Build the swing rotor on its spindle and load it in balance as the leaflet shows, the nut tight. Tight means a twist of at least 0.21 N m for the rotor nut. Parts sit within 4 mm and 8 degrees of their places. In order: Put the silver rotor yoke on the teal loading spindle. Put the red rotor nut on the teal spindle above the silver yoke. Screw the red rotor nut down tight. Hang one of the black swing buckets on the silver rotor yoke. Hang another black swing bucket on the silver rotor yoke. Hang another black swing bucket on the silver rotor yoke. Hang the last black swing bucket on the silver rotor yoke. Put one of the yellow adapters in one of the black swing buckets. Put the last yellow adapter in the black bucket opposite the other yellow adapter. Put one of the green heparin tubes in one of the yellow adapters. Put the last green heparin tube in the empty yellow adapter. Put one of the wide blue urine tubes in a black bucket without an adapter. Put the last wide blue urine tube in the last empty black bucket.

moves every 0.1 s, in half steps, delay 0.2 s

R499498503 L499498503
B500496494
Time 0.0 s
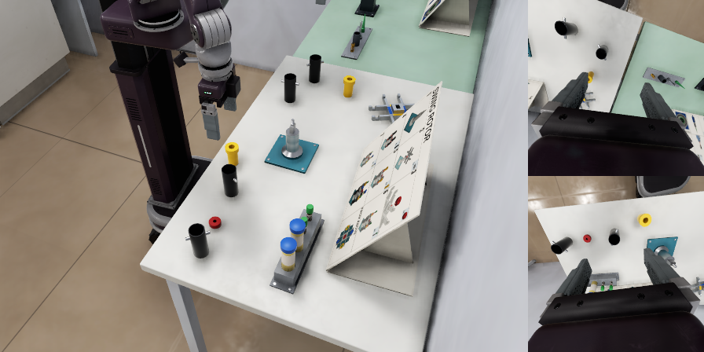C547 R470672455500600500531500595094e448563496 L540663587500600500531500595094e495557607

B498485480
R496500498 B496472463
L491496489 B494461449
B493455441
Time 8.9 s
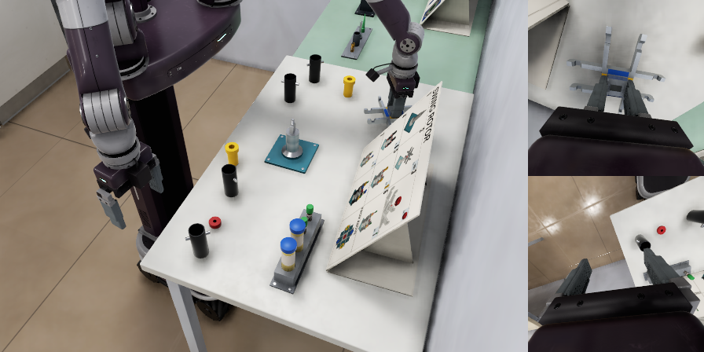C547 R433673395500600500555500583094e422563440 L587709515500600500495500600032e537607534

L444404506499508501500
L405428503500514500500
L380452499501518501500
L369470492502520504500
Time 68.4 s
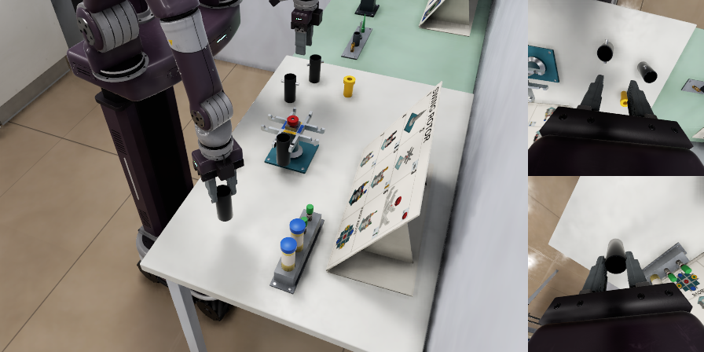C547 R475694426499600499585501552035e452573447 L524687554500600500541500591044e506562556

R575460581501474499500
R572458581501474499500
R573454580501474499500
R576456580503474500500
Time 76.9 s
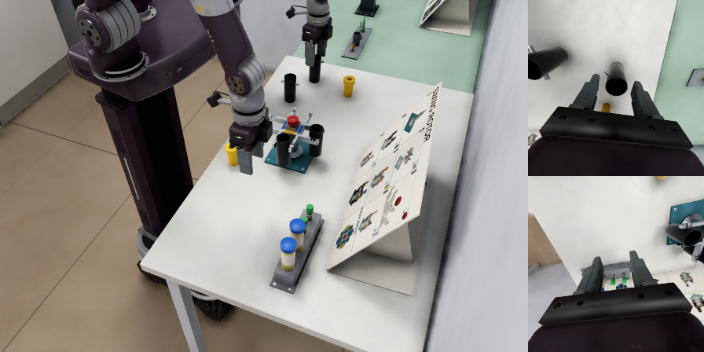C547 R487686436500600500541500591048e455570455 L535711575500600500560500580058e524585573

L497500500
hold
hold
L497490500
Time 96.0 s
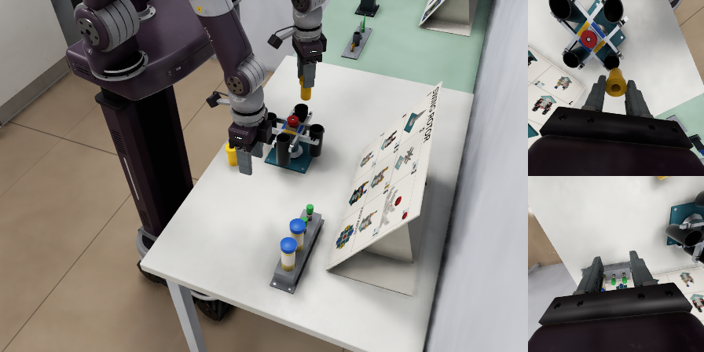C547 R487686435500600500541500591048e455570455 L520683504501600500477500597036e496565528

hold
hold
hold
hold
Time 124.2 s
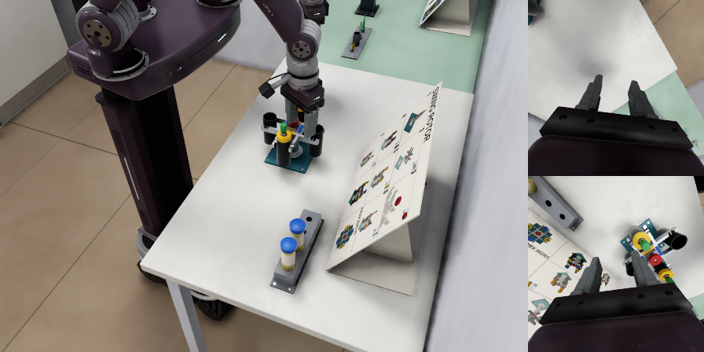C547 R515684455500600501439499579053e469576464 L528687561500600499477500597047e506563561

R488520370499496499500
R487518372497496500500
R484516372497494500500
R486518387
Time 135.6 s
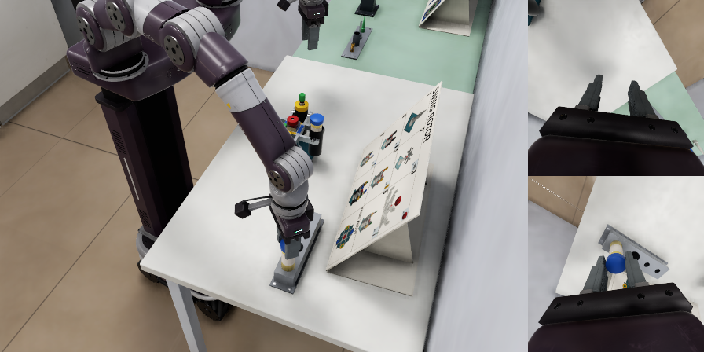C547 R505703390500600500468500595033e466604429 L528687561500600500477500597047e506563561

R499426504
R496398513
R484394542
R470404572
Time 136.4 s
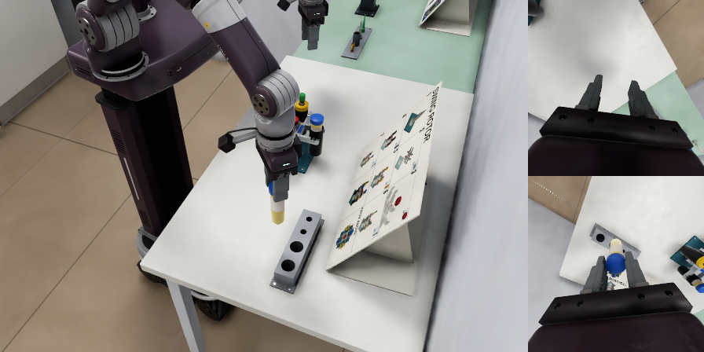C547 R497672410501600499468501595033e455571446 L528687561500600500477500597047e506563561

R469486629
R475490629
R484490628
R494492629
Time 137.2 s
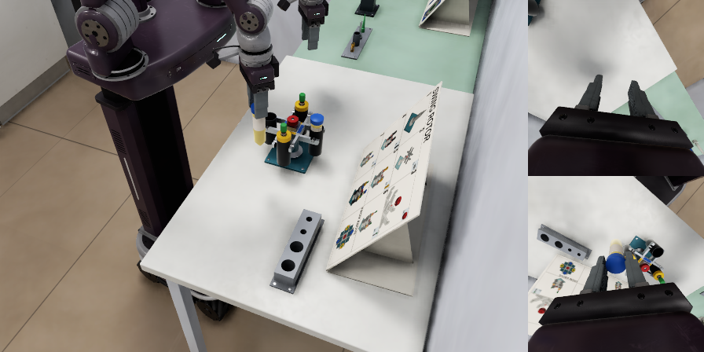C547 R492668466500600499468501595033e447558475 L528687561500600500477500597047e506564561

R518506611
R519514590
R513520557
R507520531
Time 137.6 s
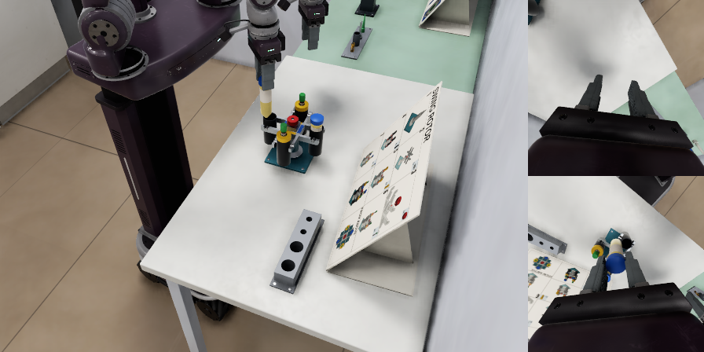C547 R496669491499600499468501595033e451559486 L528687561500600500477500597047e506564561

R502512513
R497504503
hold
hold
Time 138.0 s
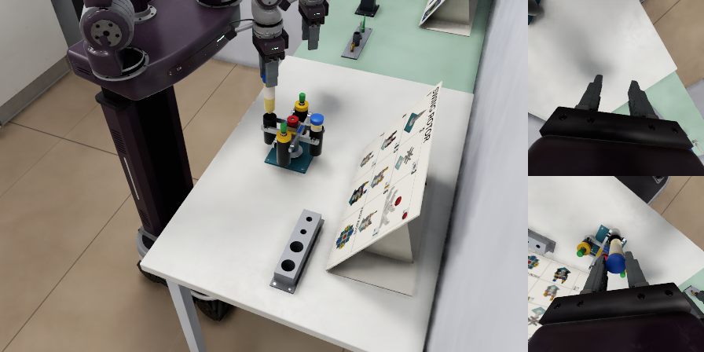C547 R497673495500600500468500595033e454561488 L528687561500600500477500597047e506564561

hold
R499500499
R497504497
R496508496500500497500
R497512497
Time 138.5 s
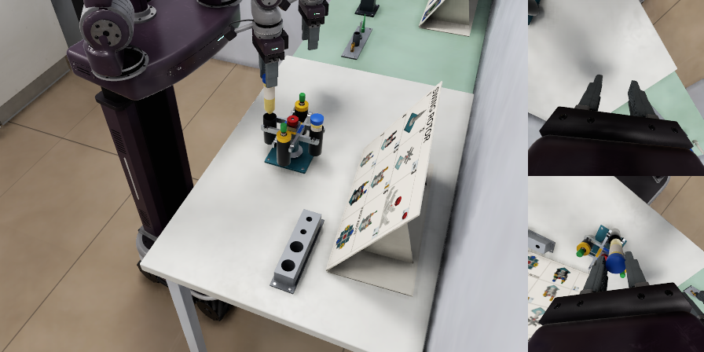C547 R497673495500600500468500595033e454562488 L528687561500600500477500597047e506564561

R497516500
R497522500
R496530499
R499538499
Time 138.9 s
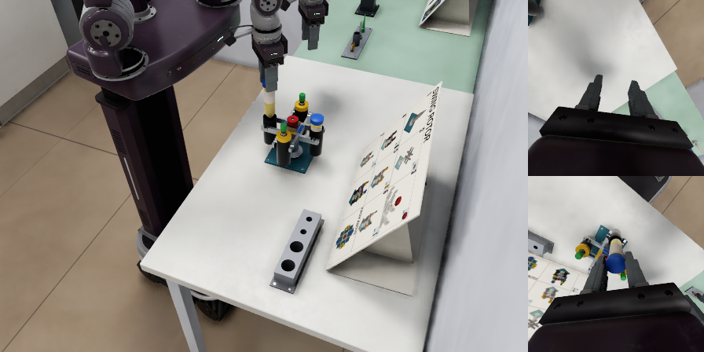C547 R497677495501600500468500595033e456564488 L528687561500600500477500597047e506564561

R499546499
R497548500
R496544499
R496536499
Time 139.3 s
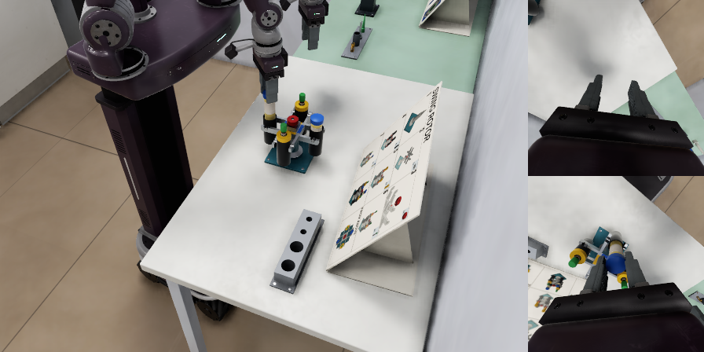C547 R497687494500600500468500595033e462570489 L528687561500600500477500597047e506564561

R497528500
R497520500500500500500
R497512497
R499504499
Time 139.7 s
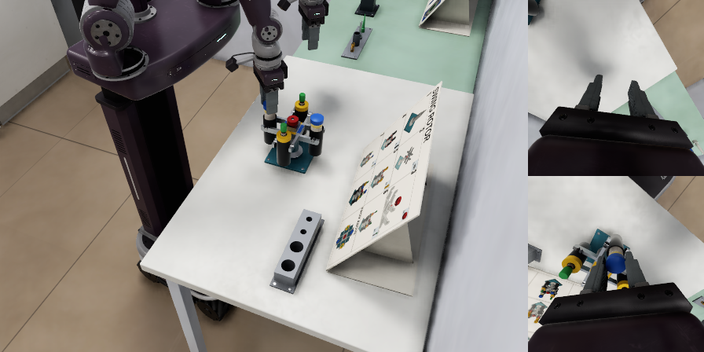C547 R497694495500600500468500595033e466575490 L528687561500600500477500597047e506564561

R497502500
hold
hold
R497498500500500500514
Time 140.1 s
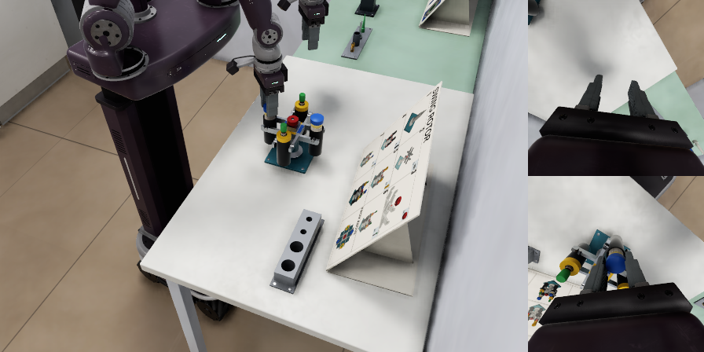C547 R497696494500600500468500595033e466576490 L528687561500600500477500597047e506564561

R499498499500500500512
R499496499
hold
hold
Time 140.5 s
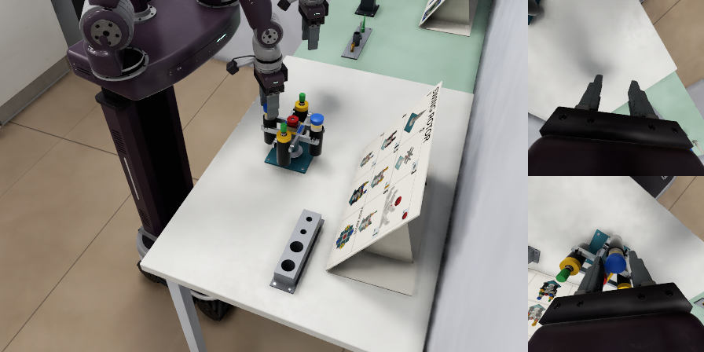C547 R497695494500600500468500595045e466576490 L528687561500600500477500597047e506564561

hold
R497492500
R497480500
R493466496
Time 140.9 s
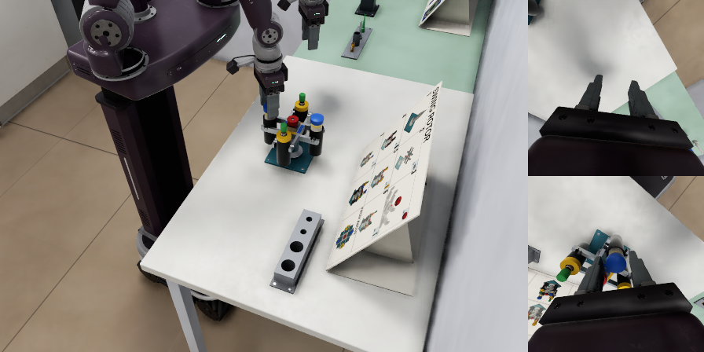C547 R497695495500600500468500595045e466575490 L528687561500600500477500597047e506564561

R479460473
R458462443
R435476414
R420490398
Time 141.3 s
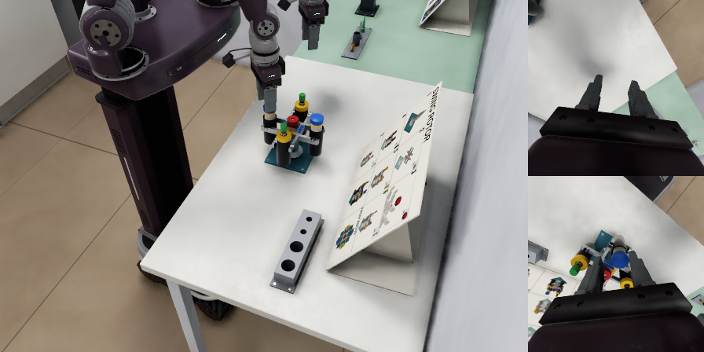C547 R493687488501600500468500595045e460568486 L528687561500600499477500597047e506564561

R423498400
R434502415
R449502440
R467500462
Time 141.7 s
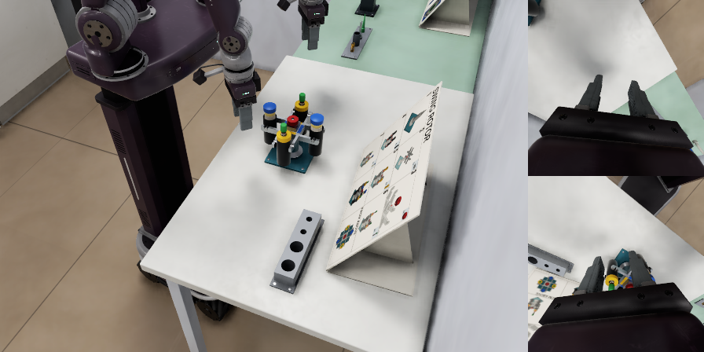C547 R478686468501600501468499595045e452564473 L528687561500600500477500597047e506564561

R484498482
R493500493
hold
hold
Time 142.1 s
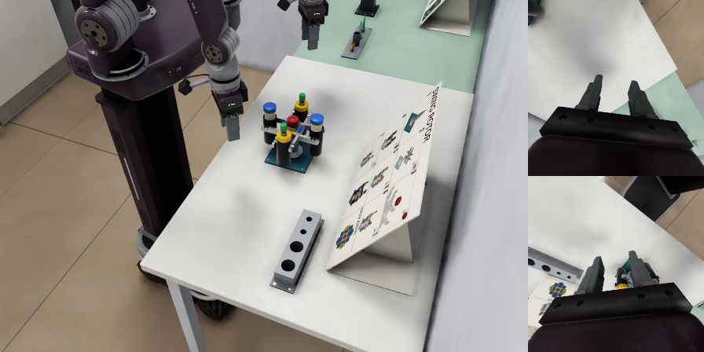C547 R474686463500600500468500595045e450564470 L528687561500600500477500597047e506564561

hold
hold
hold
hold
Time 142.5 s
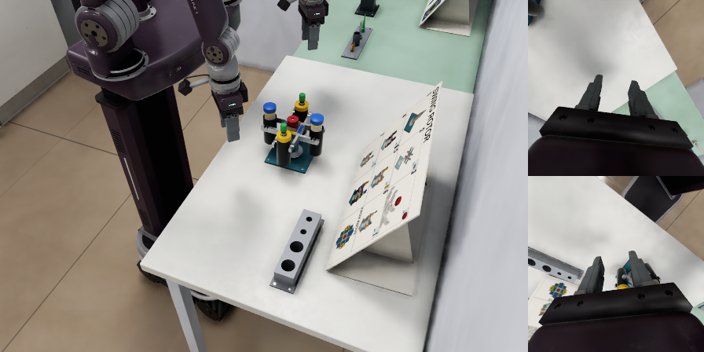C547 R474686463500600500468500595045e450564470 L528687561500600500477500597047e506564561

hold
hold
hold
hold
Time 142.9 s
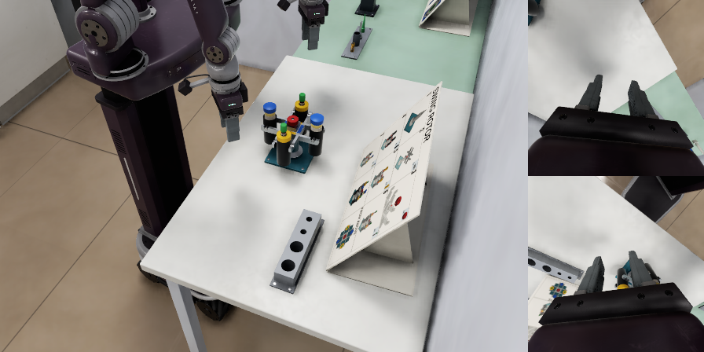C547 R474686463500600500468500595045e450564470 L528687561500600500477500597047e506564561

hold
hold
hold
hold
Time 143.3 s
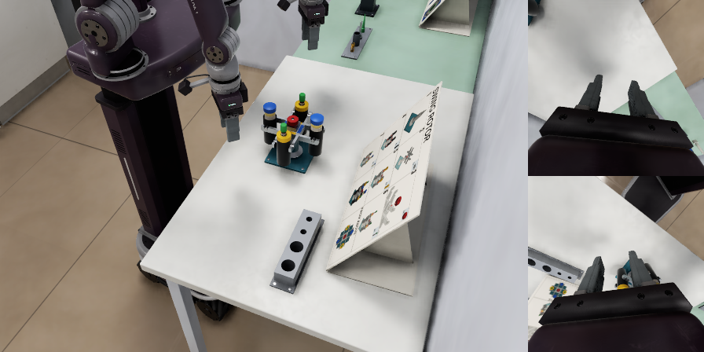C547 R474686463500600500468500595045e450564470 L528687561500600500477500597047e506564561

done
